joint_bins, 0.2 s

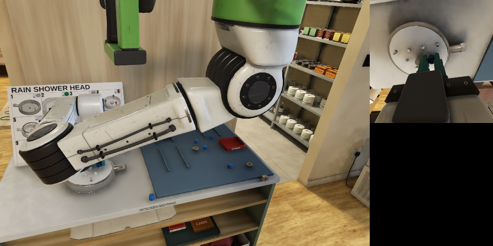R joints -79 67 96 88 -67 -84 -10, 745 232 910, 0 0 -100, -2 -100 0, 18. Torso joints 533. Base. Camera -5 287 1463, 78 -41 -47, -43 -90 7

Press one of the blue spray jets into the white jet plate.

128 126 129 127 130 129 129 24 128 128 128 128
